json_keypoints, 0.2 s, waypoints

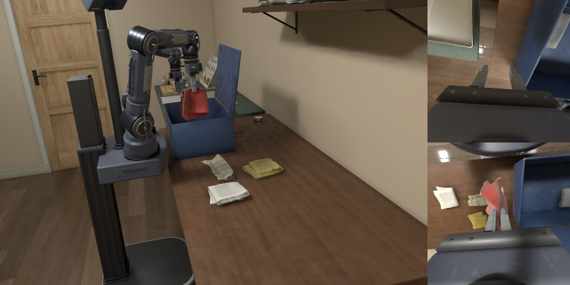R 330 -50 372, 0 0 -100, 0 100 0, 7. L 325 627 242, 0 0 -100, 8 -100 0, 48. Base. Camera 91 -1748 711, 17 93 -33, 98 -21 -8
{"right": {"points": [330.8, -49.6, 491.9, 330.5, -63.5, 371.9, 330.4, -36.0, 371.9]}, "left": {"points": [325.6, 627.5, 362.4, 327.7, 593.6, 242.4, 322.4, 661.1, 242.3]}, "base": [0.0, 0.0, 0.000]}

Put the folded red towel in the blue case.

{"right": {"points": [324.3, -15.7, 496.7, 323.9, -28.1, 376.7, 323.7, -3.5, 376.7]}, "left": {"points": [325.4, 627.2, 362.5, 327.5, 593.4, 242.5, 322.2, 660.9, 242.5]}, "base": [0.0, 0.1, 0.000]}
